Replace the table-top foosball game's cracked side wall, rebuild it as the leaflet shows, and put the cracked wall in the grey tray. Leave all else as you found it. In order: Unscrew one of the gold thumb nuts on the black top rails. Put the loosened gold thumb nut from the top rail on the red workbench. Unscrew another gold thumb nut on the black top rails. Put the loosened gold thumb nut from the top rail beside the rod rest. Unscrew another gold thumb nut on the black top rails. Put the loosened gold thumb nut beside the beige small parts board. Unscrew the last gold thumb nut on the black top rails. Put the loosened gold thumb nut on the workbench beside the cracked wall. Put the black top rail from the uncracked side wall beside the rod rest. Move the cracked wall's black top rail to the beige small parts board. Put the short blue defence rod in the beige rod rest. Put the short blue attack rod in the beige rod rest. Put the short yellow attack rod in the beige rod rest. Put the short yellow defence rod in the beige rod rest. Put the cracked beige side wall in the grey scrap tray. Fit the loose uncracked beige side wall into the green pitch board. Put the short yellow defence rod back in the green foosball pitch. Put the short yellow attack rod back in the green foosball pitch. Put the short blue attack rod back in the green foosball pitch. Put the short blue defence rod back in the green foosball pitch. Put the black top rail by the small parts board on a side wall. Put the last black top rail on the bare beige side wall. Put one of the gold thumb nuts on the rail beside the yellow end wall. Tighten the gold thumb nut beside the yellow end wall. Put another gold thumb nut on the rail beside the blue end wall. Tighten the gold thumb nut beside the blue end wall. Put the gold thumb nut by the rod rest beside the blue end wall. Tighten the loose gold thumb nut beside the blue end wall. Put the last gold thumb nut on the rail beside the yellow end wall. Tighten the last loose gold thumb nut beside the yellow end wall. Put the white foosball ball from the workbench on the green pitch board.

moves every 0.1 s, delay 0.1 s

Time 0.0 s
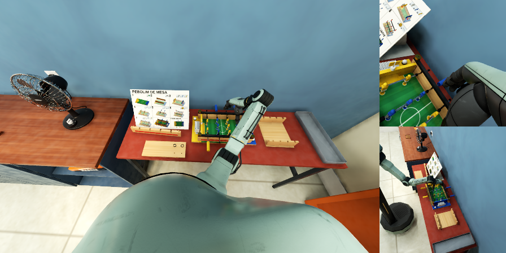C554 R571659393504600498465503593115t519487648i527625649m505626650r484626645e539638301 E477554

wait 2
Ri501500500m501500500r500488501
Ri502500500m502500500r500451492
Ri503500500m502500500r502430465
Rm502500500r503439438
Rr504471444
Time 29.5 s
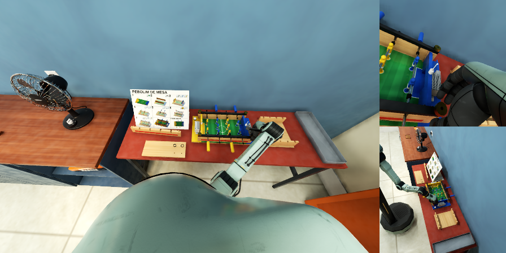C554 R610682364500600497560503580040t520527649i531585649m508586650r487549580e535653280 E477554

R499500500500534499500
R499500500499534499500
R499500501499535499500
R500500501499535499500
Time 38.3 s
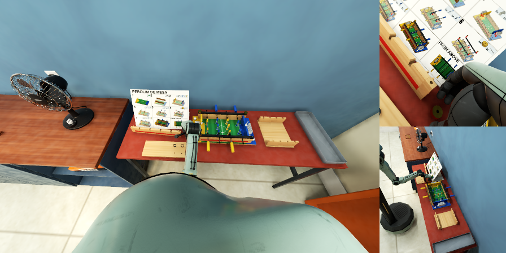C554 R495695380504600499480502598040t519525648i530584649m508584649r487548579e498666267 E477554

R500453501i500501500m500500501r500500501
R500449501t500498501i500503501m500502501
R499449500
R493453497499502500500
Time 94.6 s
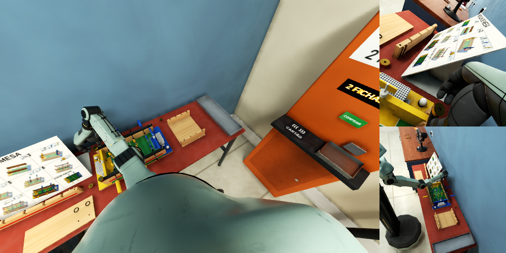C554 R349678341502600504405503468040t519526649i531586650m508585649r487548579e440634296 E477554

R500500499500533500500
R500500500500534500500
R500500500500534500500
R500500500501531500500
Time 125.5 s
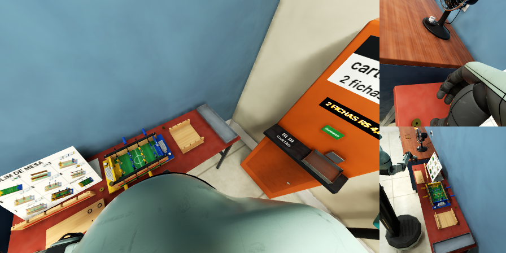C554 R300695214504600503403503525040t520527649i531585650m508586650r487548580e416629226 E477554

R500489500e499480500
R500495500e500488500
Re501497500
hold
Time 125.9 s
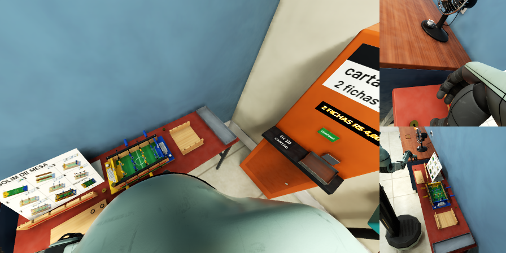C554 R300697214504600503403503524040t520527649i531585650m508586650r487548580e415628226 E477554

hold
hold
E501500
E516503
E544509
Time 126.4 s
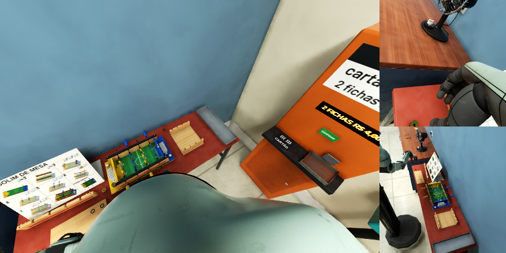C554 R300696217504600503403503526040t520527649i531585650m508586650r487548580e416628227 E478554

E577515
E604521
E617523
E614523
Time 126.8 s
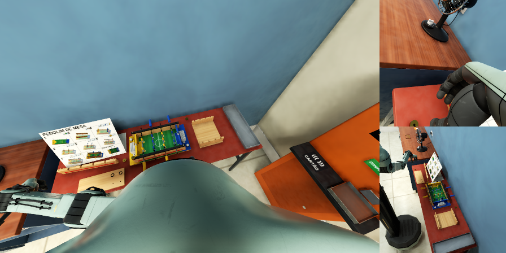C559 R310695296504600501421503561040t520527649i531585650m508586650r487548580e421627261 E501558

E593518
E559512
hold
hold
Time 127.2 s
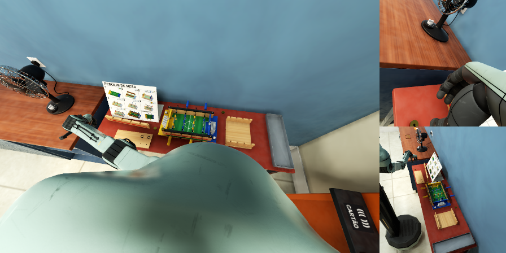C562 R340694354504600500444503583040t520527649i531585650m508586650r487548580e434625286 E519562

hold
hold
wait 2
R511500501500503501500t500498500i500502500m500501500
R524502501501508501500
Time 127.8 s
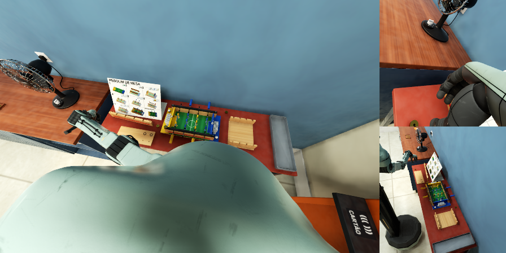C562 R342693356504600500446503584040t520527649i531585650m508586650r487548580e437628286 E520562

R535504501501512500500m500501500
R542503501501514500500m500501500
R547503502500516500500
R552504502499518500500
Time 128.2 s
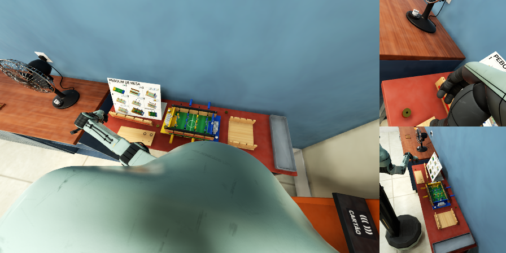C562 R359695357503600500462501593043t519525649i531587650m508587650r487548580e449641280 E520562

R554504503499519499500
R556504503499519498500
R556503503499519499500
R556504502499520499500
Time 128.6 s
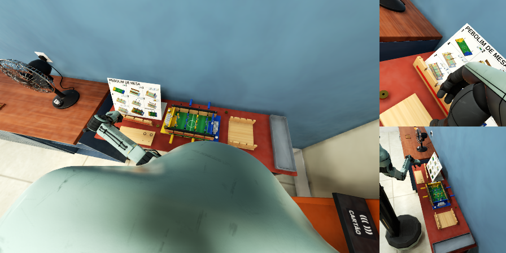C562 R380696357502600499486502599043t519525649i531587650m508587650r487548580e458649277 E520562

R556505503498520499500
R556506504498519499500
R556506504499519499500
R554505503499520499500
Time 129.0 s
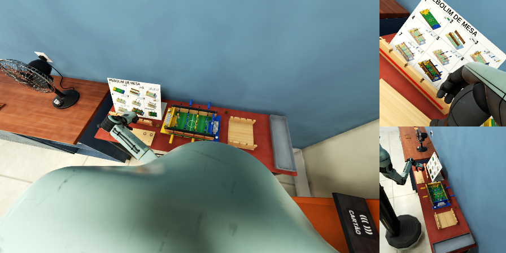C562 R405698358501600496515504599043t519525649i531587650m508587650r487548580e470656273 E520562

R553504503499520499500
R554504504500519498500
R555504505501519498500
R555503505501520498500
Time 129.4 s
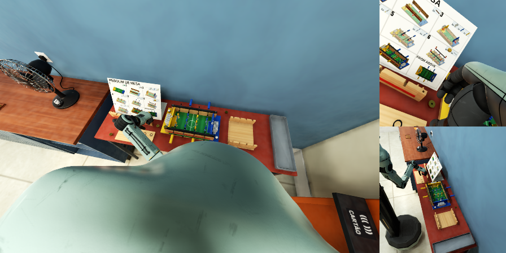C562 R432700359500600495546504589043t519525649i531587650m508587650r487548580e481660269 E520562

R553502504501520499500
R551502504501519499500
R541502503500519499500
R527502502499519499500
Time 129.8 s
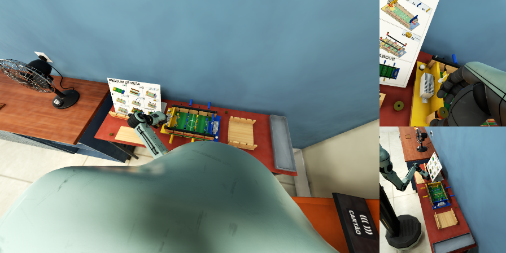C562 R454701360499600497570503571043t519525649i531587650m508587650r487548580e486662268 E520562

R513502502499520499500
R502502501499520500500
R497502500500519500500
R496502499500518499500
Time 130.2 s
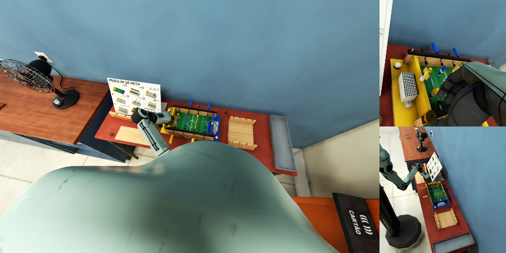C562 R459702359497600496588504547043t519525649i531587650m508587650r487548580e483659274 E520562

R498503499500515499500
R499505499500510499500
R500505499500505499500
hold
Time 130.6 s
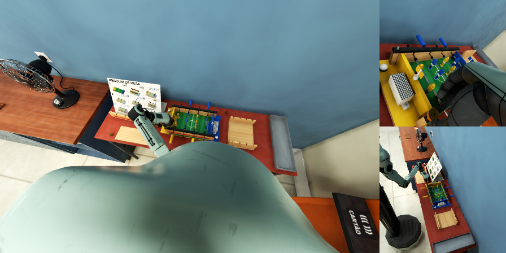C562 R458704358498600497596502529043t519525649i531587650m508587650r487548580e479657278 E520562

hold
R500501500
R499508499
R498515499
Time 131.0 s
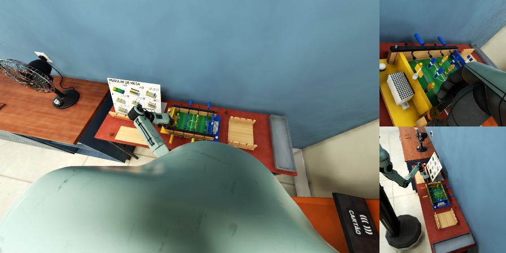C562 R458705358499600497596502529043t519525649i531587650m508587650r487548580e479657278 E520562

R499516499
R500512499t500502500i500499500m500498500
R501506500t500506500i500495500m500495500
Rt500509500i500492500m500492500
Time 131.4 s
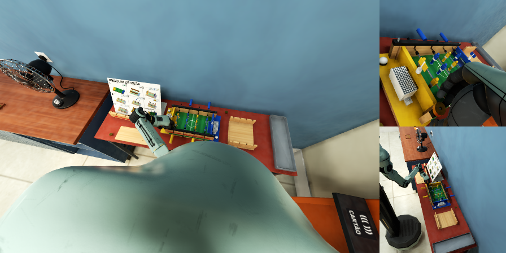C562 R457711358499600497596502529040t520527649i531586650m508585650r487548580e479657277 E520562

Rt500511500i500489500m500490500
R499500500500499501500t500510500i500489500m500490500
Rt500503499i500498499m500498499r500500499
R500500500500496500500t501507498i499498499m500496498r500500497
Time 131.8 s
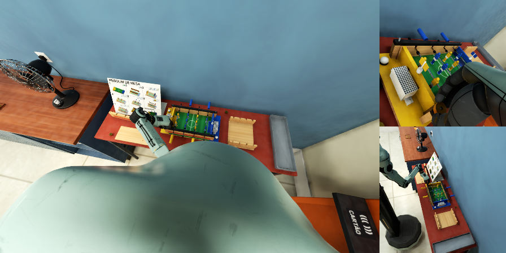C562 R457711358498600497595503530020t520537649i531575650m508577650r487548580e480658277 E520562

R500500500500481500500t501512496i499496498m500494497r500500496
R501500500500465500500
R501499499500459500500t500512497i499495499m500493498r500500496
R501499499501459500500
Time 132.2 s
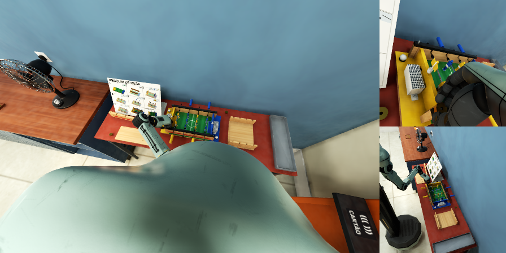C562 R458711359500600495573503568018t521539648i530574649m508576649r487549576e488662267 E520562

R501500500501461500500i499495499r500500497
R501500500501464500500t499512496m500493497r500501497
R501500500501466501500t499513496r500501497
R501499500500468501500
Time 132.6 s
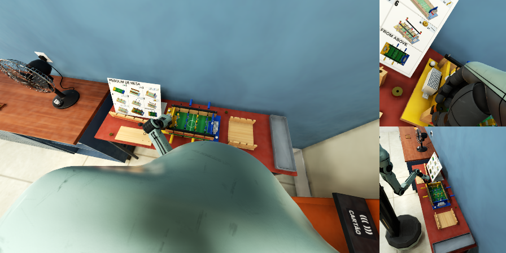C562 R457711361503600496526503597017t521538648i530574649m508576649r487549571e497665257 E520562

R501499500500470501500r500501497
R501500501501472501500
R501499501501473501500
R501499501500473500500m499494498r499501498
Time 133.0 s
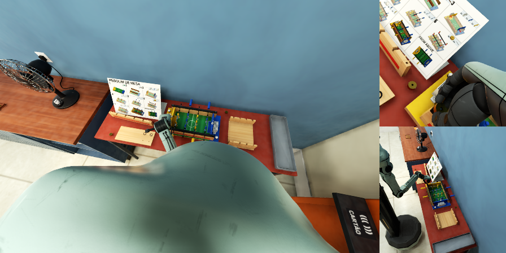C562 R457711362504600498482503598017t521538648i530574649m508575649r487550569e501666253 E520562

R501499501500472500500
R501499501500472501500
R501499502500472501500
R501499502500471501500
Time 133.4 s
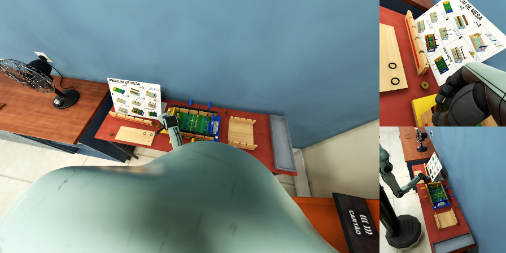C562 R456711362504600500442503582017t521538648i530574649m508575649r486551567e501666256 E520562

R501499502499471500500
R500500503499469500500
R500500503499466500500t498513496i500495498
R500499503499464501500
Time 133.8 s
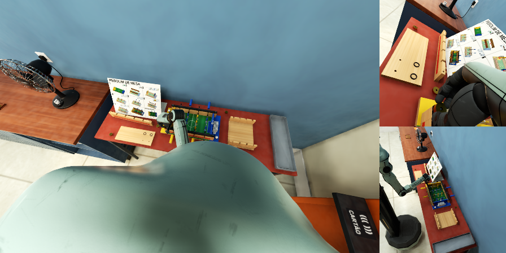C562 R454711363504600502411503546017t521538648i530574649m508575649r486551567e500664267 E520562

R500499503499461501500
R500499503499458500500t497512496i499496499
R499499503499468500500t498506498i499498499m500498499
R499499502499486500500t500499500i500499500m500499500
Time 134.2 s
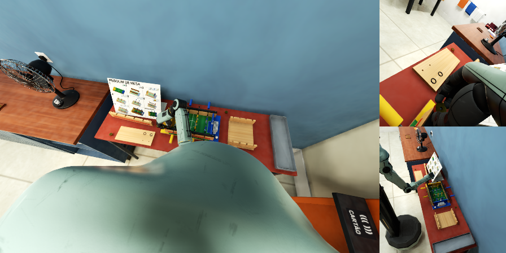C562 R453711362503600504400503492018t521538648i531574649m508575649r486551567e499658283 E520562

Ri500501500m500501500
Rt499500500m500501500
Rt499500500i500501500m500502500
Rt499499500i500502500m500502500
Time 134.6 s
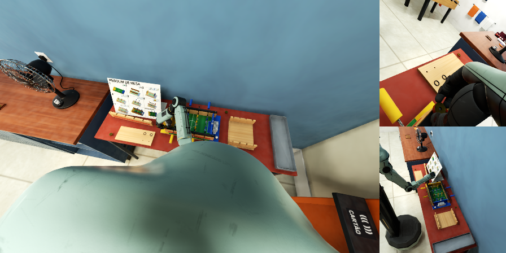C562 R453710362503600504401503489021t522536648i531575649m508576649r486551567e498658285 E520562

Rt499495500i500506500m500505500r500499501
Rt498490500i500510500m500508500r500498506
Ri500508501
Rt499495500r501499507
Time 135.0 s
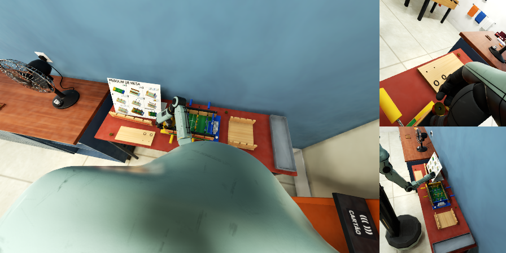C562 R453710362503600503401503489038t520527649i531584649m508584649r486549572e498658285 E520562

R499500499t499499500r501499507
R493500498
R487500497r500500504
R490500500
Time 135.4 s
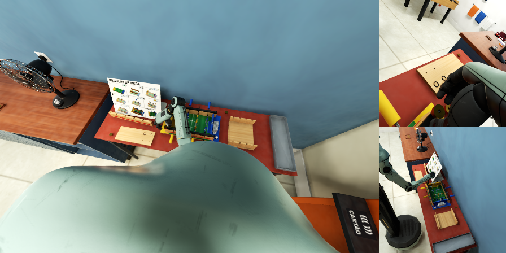C562 R450710361503600503401503489042t519524649i531585650m508585649r487548579e497658285 E520562

R495500503t500503500
R496500505
R495500506t499507499
R495500505t499509499
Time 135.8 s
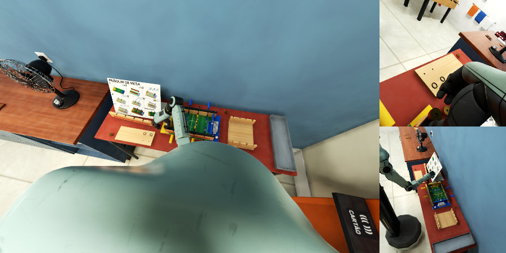C562 R448710363503600503401503489045t520521649i531585650m508585649r487549579e496657287 E520562

R494500503t499510499
R494500502t500510499
R494500501t501511499
R493499500t503511499
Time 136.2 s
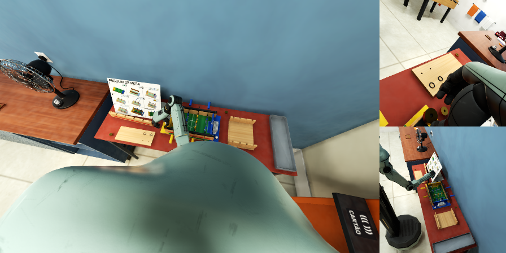C562 R446710364503600503401503489042t516524649i531585650m508585649r487549579e496656288 E520562

R493499499t504511499
R493500498t506510499
R494500497
R495500496t507505499
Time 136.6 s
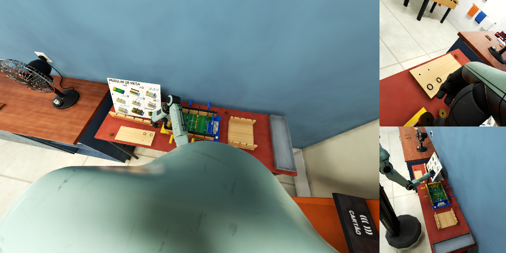C562 R444710364503600503401503489034t517532648i531585650m508585649r487549579e495656288 E520562

R496500495t507502499
R497500495t506499500
R497500494t505496501
R498501494t505494501
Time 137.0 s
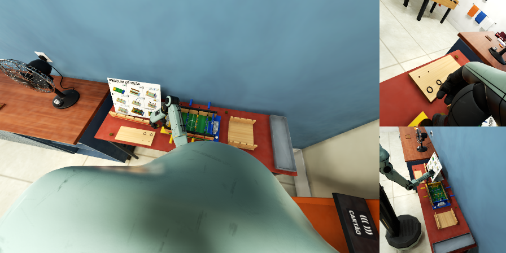C562 R442710363503600503401503489031t520535647i531585650m508585649r487549579e494656287 E520562

R499501493t504493501
R501501493t504492501
R502501493t503491502
R502501493t503490502
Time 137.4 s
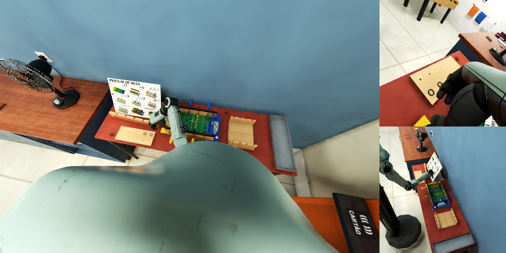C562 R441710361503600503401503489033t521533647i531585650m508585649r487549579e495657285 E520562

R503501493t502489502
R505501494
R506501495t500489501
R506501496
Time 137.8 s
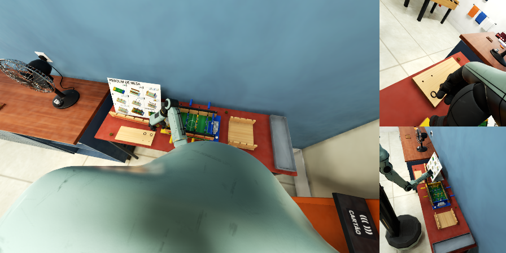C562 R442710358503600503401503489036t523530648i531585650m508585649r487549579e496659282 E520562

R506501497t498488501
R507500499
R507499500t496490501
R507500500t494492501
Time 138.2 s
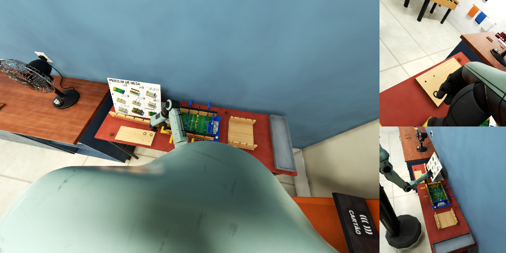C562 R444710357502600503401503489042t524525649i531585650m508585649r487549579e496659281 E520562

R507501501
R507501502t494496500
R507500504t494498500
R506499505t494501499
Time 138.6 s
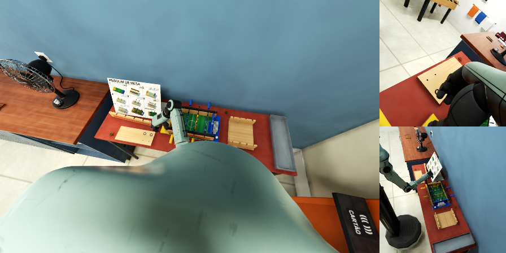C562 R446710357503600503401503489046t521520650i531585650m508585649r487549579e497659281 E520562

R505499505t494502499
R504499505t495503499
R503499506t495504499
R502499507t496505499
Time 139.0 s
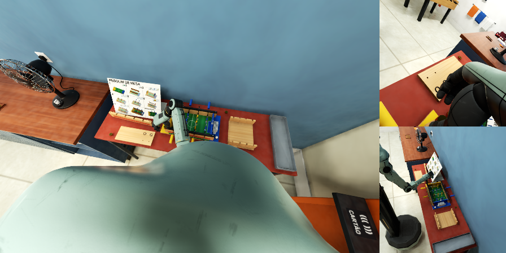C562 R448710358503600503401503489045t519521649i531585650m508585649r487549579e497659282 E520562

R501499507t496506499
R501499508t496506499
R500499507t496507499
Rt497508499
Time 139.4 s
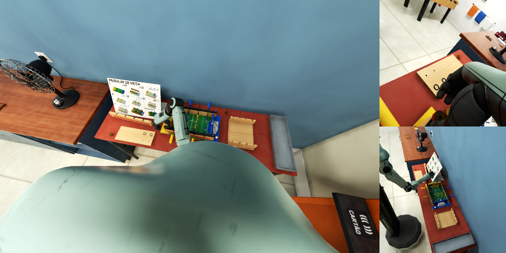C562 R449710360503600503401503489044t518522649i531585650m508585649r487549579e497658284 E520562

Rt498509499
Rt498509499
Rt498510499
R498499502t499510499
R496500504t499511498
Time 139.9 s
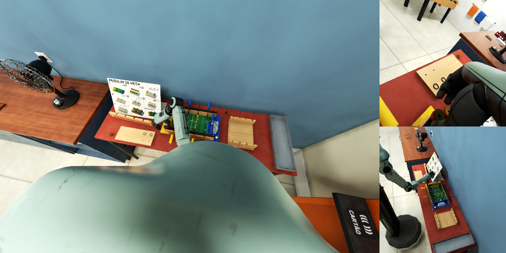C562 R449710361503600503401503489043t518523649i531585650m508585649r487549579e497658284 E520562

R495500506
R494500506t500512498
R494500505t500513498
R493499504t502513498
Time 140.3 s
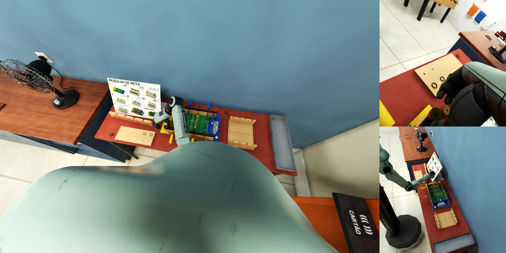C562 R448710363503600503401503489042t516524649i531585650m508585649r487549579e496657287 E520562

R493499502t503513498
R494500500t505512498
R494500499t506510499
R494499499t508508499
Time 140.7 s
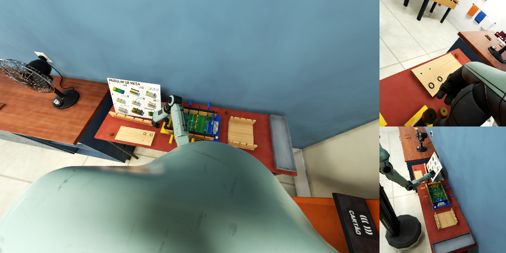C562 R446710364503600503401503489036t514530648i531585650m508585649r487549579e495656288 E520562

R494499498t508505500
R494500497t508502500
R495500497t507499500
R496500496t507497501
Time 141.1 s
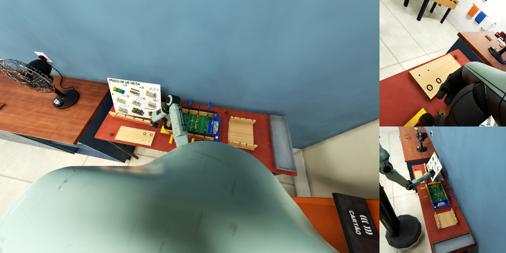C562 R443710364503600503401503489031t519536647i531585650m508585649r487549579e495656288 E520562

R496501496t506495501
R497501495t505494501
R497500494t505493501
R498500493t504492501
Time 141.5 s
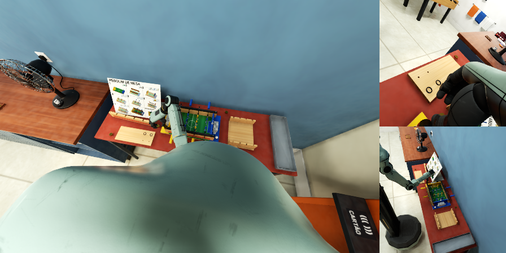C562 R441710363503600503401503489033t520533648i531585650m508585649r487549579e494656287 E520562

R499501493t504492501
R501501493t503492501
R502501493t502492502
R503501494t502492502
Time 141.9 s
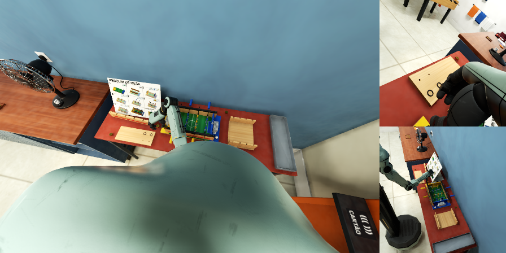C562 R440710361502600503401503489036t522530648i531585650m508585649r487549579e495657285 E520562

R504501494t502491502
R505501495t501491501
R506501495
R507501496t499491501
